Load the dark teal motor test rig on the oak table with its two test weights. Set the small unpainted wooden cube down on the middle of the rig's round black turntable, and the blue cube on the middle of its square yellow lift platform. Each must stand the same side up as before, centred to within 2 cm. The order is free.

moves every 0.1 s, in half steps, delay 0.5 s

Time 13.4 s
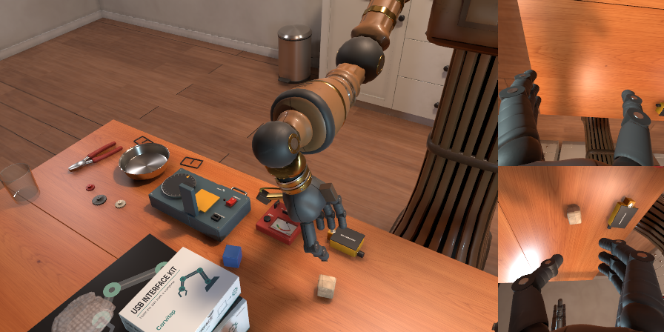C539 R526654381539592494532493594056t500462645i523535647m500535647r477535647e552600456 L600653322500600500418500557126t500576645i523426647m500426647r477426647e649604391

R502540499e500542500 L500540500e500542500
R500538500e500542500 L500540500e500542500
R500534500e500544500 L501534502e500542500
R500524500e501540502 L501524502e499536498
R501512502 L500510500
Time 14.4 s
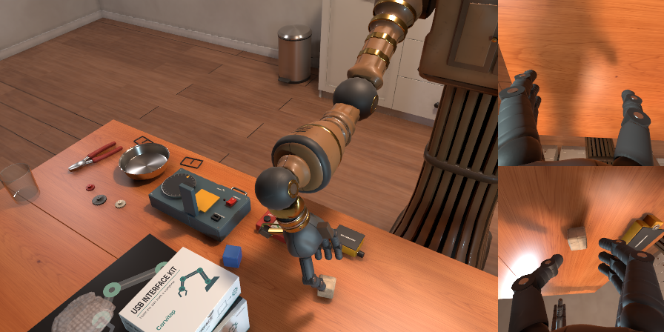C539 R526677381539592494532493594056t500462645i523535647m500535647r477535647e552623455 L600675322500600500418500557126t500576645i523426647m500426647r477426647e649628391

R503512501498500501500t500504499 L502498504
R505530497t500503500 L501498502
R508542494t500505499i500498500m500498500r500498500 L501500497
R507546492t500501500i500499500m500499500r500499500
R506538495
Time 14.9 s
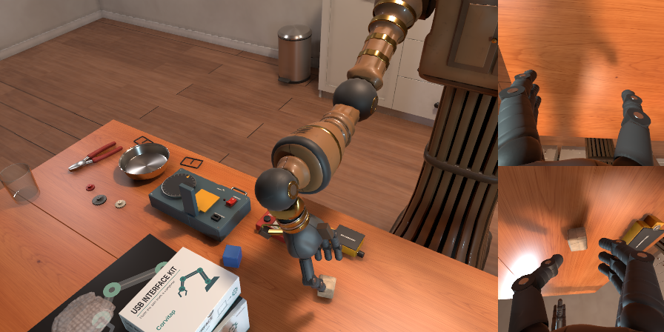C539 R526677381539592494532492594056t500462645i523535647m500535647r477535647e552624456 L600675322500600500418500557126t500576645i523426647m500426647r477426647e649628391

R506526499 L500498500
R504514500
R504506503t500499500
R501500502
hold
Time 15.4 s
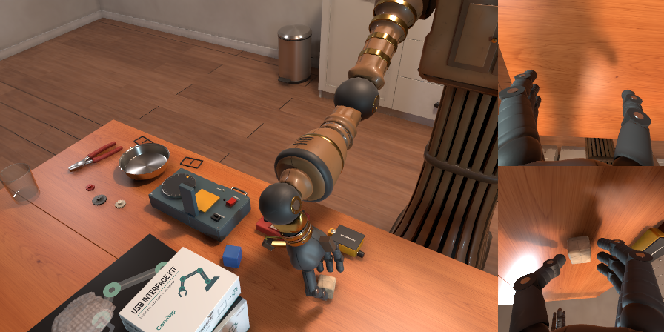C539 R528686380539592494532493594049t500466645i523533647m500533647r477533647e552623455 L601675322500600500418500557126t500576645i523426647m500426647r477426647e649628392

hold
hold
Rt500507500i500492500m500492500r500492500
Rt500512500i500488500m500488500r500488500
Rt500502500i500499500m500499500r500499500
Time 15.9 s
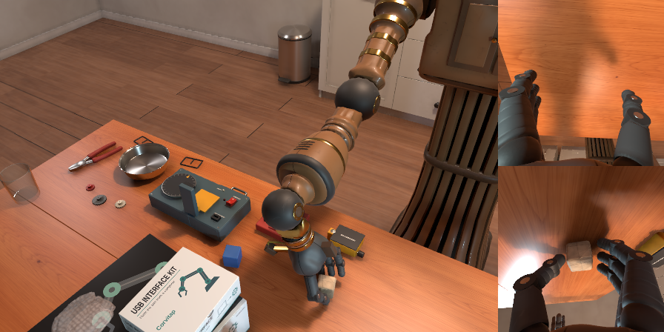C539 R528689379539592493532493594050t500466645i523533647m500533647r477533647e552623455 L601675322500600500418500557126t500576645i523426647m500426647r477426647e649628391

Rt500507499i500497499m500497499r500497499
Rt500505500i500496500m500495500r500496500
Rt500505499i500496499m500496499r500496499
Rt500509498i500494499m500494499r500494499
Rt500514495i500493498m500492497r500494498
Rm500492498
Rt500513496i500492498m500490498r500495499
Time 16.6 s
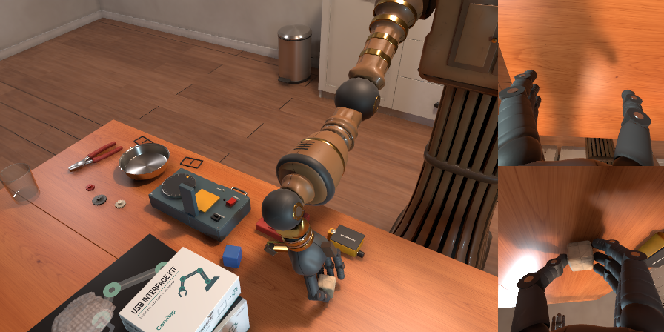C539 R528689379539592493532493594038t500472645i523527646m500527647r477527647e552623455 L600675322500600500418500557126t500576645i523426647m500426647r477426647e649628391

hold
Rm500489497
Rr500499500
R497492504
R487478510
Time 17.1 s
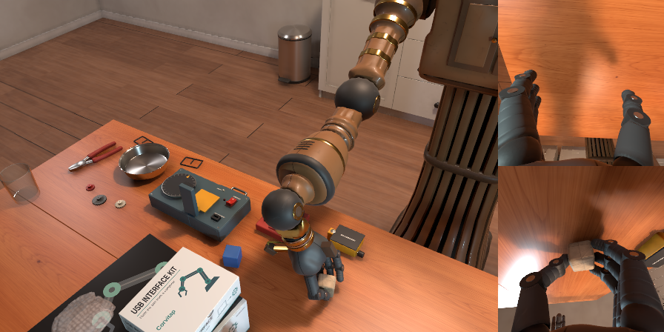C539 R528689380539592493532493594032t500477644i523524646m500526646r477519645e552623455 L600675322500600500418500557126t500576645i523426647m500426647r477426647e649628391

R473466523500502500500
R457456540500506500500
R445452557500512500500
R440452565500520500500
R439456568500526500500
R438458571499530498500
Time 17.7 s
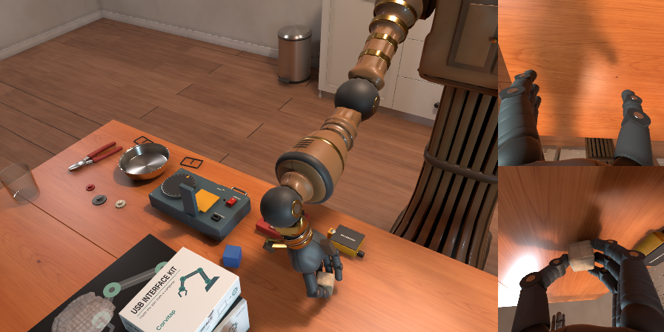C539 R527687380539592493532493594031t500477644i523524646m500525646r477517645e552624456 L601675322500600500418500557126t500576645i523426647m500426647r477426647e649628391

R440462574501532497500
R441464578502532499500
R442466580500534500500
R445470581500534500500
R445474581500534500500
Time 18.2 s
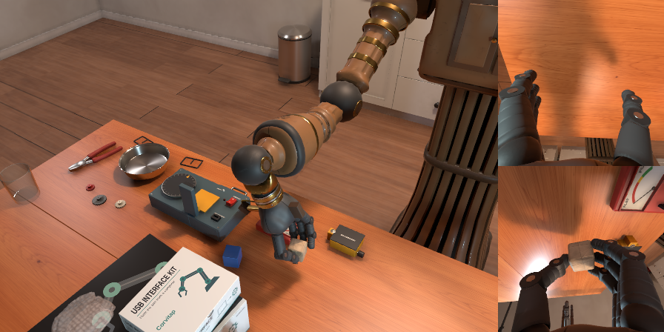C539 R512675395536592487546494588031t500477644i523524646m500525646r477517645e545632469 L600675322500600500418500557126t500576645i523426647m500426647r477426647e649628391

R445480581499534498500
R441486578499536498500
R433492575502536499500
R427496571500534500500
R422502565499532498500
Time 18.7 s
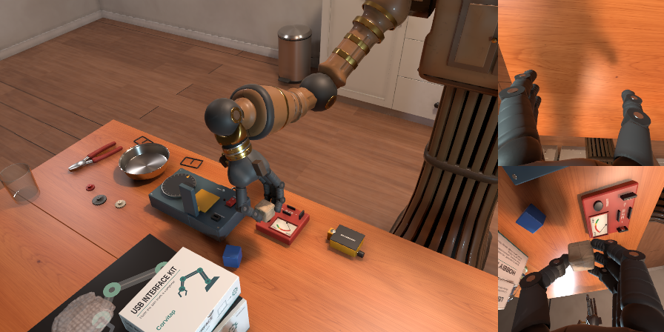C539 R496665416531592476572494569031t500477644i523524646m500525646r477517645e534636490 L600675322500600500418500557126t500576645i523426647m500426647r477426647e649628391

R419506558499532498500
R414510551500532500500
R412514548500528500500
R416516542500526500500
R422516536501520502500
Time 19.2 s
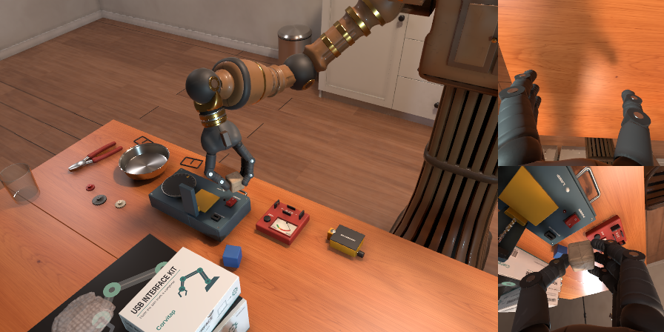C539 R478662437521592467591494541031t500477644i523524646m500525646r477517645e524632514 L600675322500600500418500557126t500576645i523426647m500426647r477426647e649628391

R432516529501510502500
R446516521
R461520511
R478516506
R492506502
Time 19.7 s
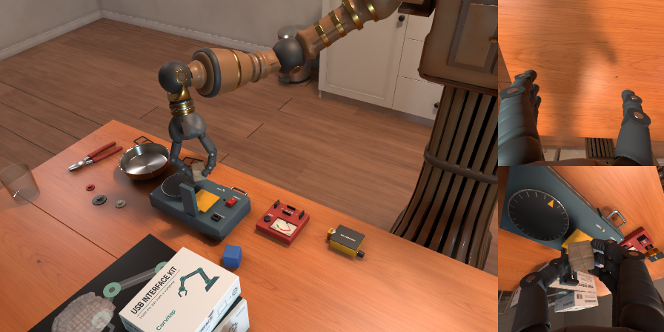C539 R454665450513592462599492515031t500477644i523524646m500525646r477517645e518624519 L600675322500600500418500557126t500576645i523426647m500426647r477426647e649628391

hold
hold
hold
R499514498501502502500
R498526496
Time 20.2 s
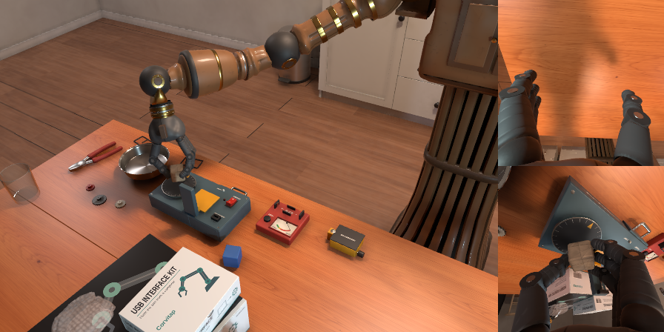C539 R441670456511592461599492510031t500477644i523524646m500525646r477517645e514616510 L600675322500600500418500557126t500576645i523426647m500426647r477426647e649628391

R501524497
R500512500
R501506502 L501500502
hold
hold
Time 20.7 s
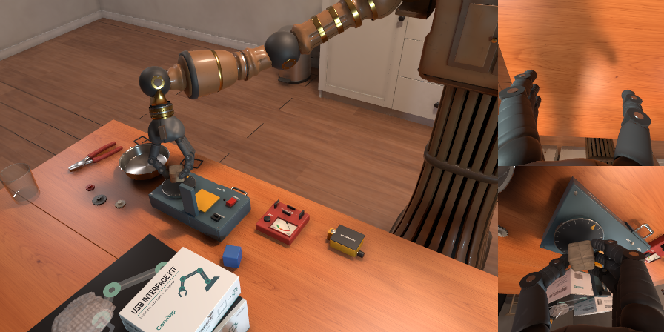C539 R440671455510592462599493510031t500477644i523524646m500525646r477517645e514616510 L600675322500600500418500557126t500576645i523426647m500426647r477426647e649628391

hold
Rt500506498i500496499m500494499
Rt500499500i500499500m500499500
Rt500498500i500502500m500502500r500502500
Rt500498500i500503500m500503500r500503500
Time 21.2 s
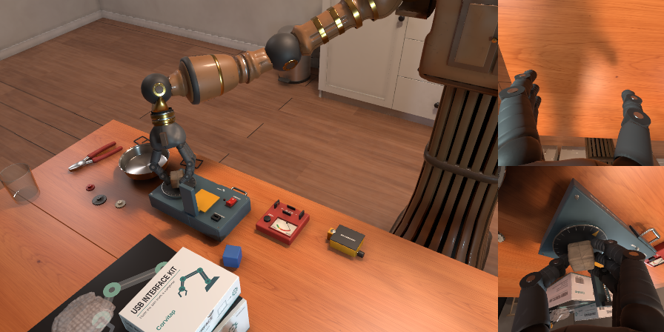C539 R440675455510592462599493509031t500477644i523524646m500525646r477517645e514616509 L601675322500600500418500557126t500576645i523426647m500426647r477426647e649628391

Rt500497500i500504500m500504500r500505500
Rt500493500i500508500m500507500r500511501
Ri500510501m500504500r500512502
Rt500494501i500509501
Ri500507501r500506501
Ri500505500
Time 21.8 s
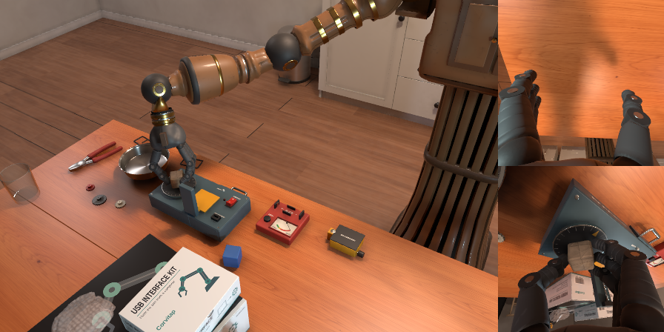C539 R440675455510592462599493509036t500474644i523525646m500527647r477518645e514616509 L600675322500600500418500557126t500576645i523426647m500426647r477426647e649628391

Rt500499500
Ri500502500
Ri500499500
Ri500498500
Ri500497500
R502488499t500496500i500501500m500504500r500504500
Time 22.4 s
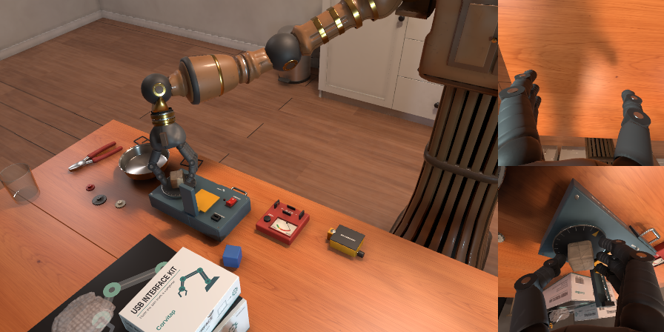C539 R440675455510592462599493509048t500467645i523536647m500532647r477531647e514616509 L600675322500600500418500557126t500576645i523426647m500426647r477426647e649628391

R504464500
R513442490500502500500i500501500
R526426470500504500500
R541426450503506501500i500499500
R551434434504508500500
R558448426506510499500
R563458422506512499500
R568474424504512500500
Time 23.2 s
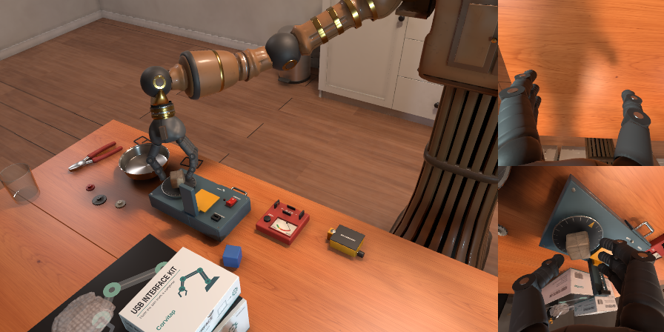C539 R441668454509592462599493509054t500463645i523537647m500535647r477535647e514617511 L600675322500600500418500557126t500576645i523426647m500426647r477426647e649628391

R570494428504512498500
R567518427505514497500
R557538423506514499500
R548554423506512499500
R541562426505512497500
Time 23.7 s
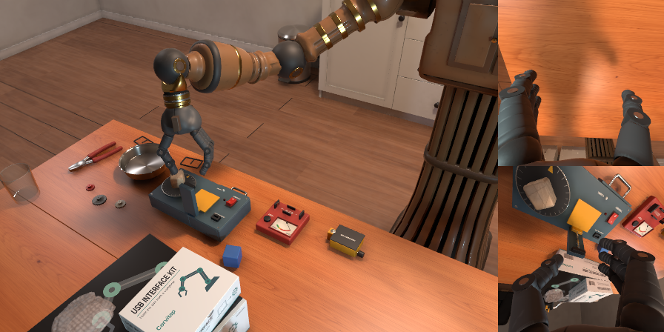C539 R456652437505594465600494500055t500463645i523536647m500536647r477535647e518622506 L600675322500600500418500557126t500576645i523426647m500426647r477426647e649628391

R530562435504510498500
R521562450504508500500
R514556465503506501500
R508546479500504500500
R502530490500502500500
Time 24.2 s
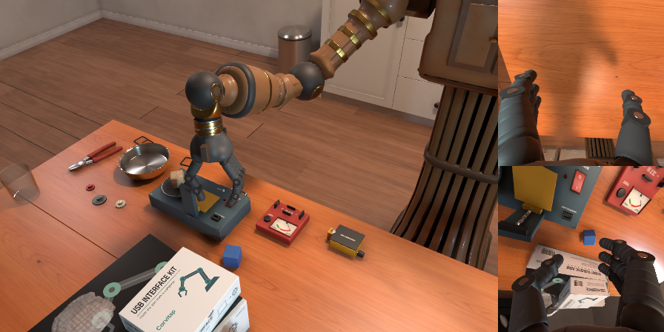C539 R473658416502595470599494487056t500463645i523536647m500536647r477535647e529631491 L601675322500600500418500557126t500576645i523426647m500426647r477426647e649628392

R501512497
hold
hold
hold
R499518498500502500500t500503500i500497500m500497500r500498500
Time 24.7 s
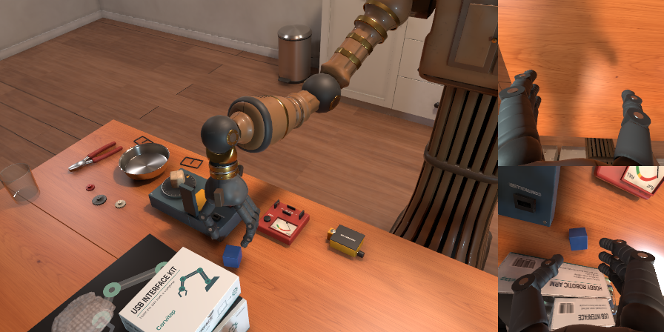C539 R478674403501596473598493479056t500463645i523536647m500536647r477535647e536632480 L601675322500600500418500557126t500576645i523426647m500426647r477426647e649628391

R496536497500504500500t500504500i500498500m500498500
R498544496t500502500i500497500m500498500
R498544496t500505499i500497500m500497500r500497500
R498536496t500501500i500499500m500499500r500499500
R499526498
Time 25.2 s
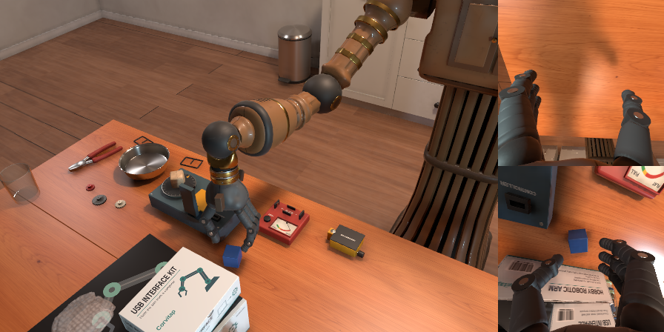C539 R478676403501596473598493479056t500463645i523536647m500536647r477535647e536633480 L601675322500600500418500557126t500576645i523426647m500426647r477426647e649628391

R502514499t500499500
Rt500499500
hold
R500498500
Rt500504500i500496500m500496500r500496500
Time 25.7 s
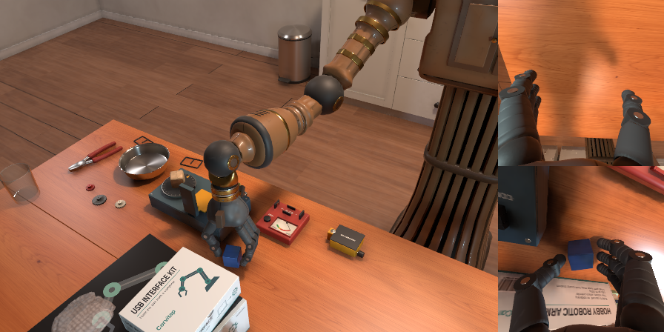C539 R477688402501596473597493478049t500467645i523533647m500533647r477533647e537633478 L600675322500600500418500557126t500576645i523426647m500426647r477426647e649628391

Rt500512500i500488500m500488500r500488500
Rt500504500i500498500m500498500r500498500
Rt500502500i500498500m500498500r500498500
Rt500505500i500495500m500495500r500495500
Rt500506499i500495499m500495499r500496499
Rt500503500i500497500m500497500r500497500
Rt500502499m500498499
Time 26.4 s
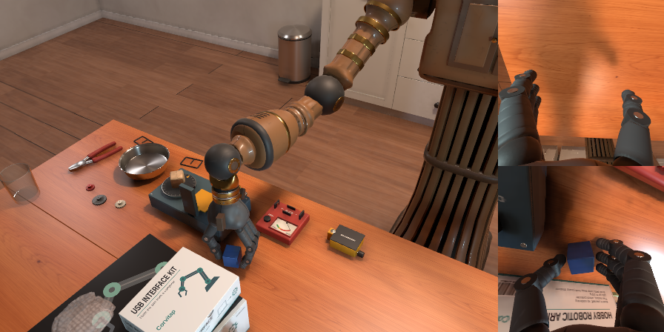C539 R477689402501596473597493478043t500469645i523529647m500529647r477529647e538633478 L600675322500600500418500557126t500576645i523426647m500426647r477426647e649628391

Rt500508498i500496499m500495499r500497499
Rt500514496i500493498m500492498r500493498
Rt500515495i500492498m500491498r500493498
Ri500491498m500489497
Rt500514495m500488497
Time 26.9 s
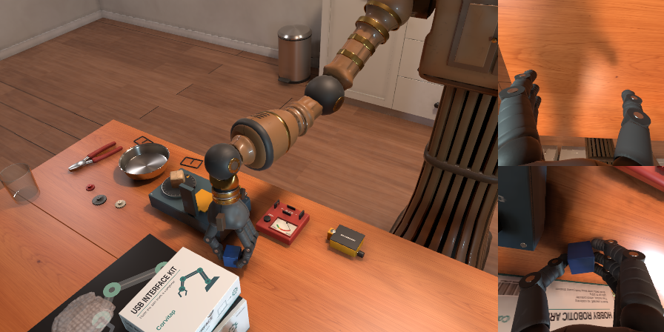C539 R477689402501596473597493478034t500474645i523524647m500525647r477523646e538633478 L600675322500600500418500557126t500576645i523426647m500426647r477426647e649628391

Ri500490498r500498500
hold
R501496502
R501484506
R502466514
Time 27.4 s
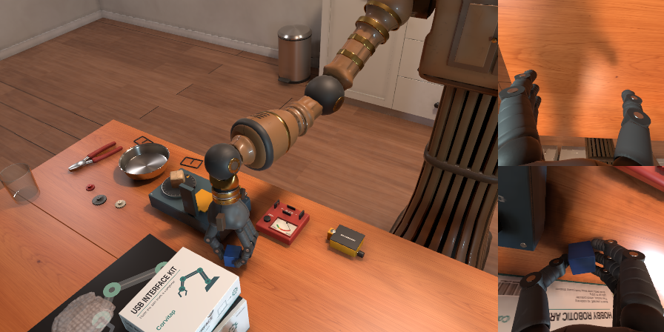C539 R477689402501596473597493478031t500476644i523524647m500525647r477519645e538633478 L600675322500600500418500557126t500576645i523426647m500426647r477426647e649628391

R505448531
R509436547502502499500
R507430558
R503432567502504499500t500513496i500492497r500498499
R497438574
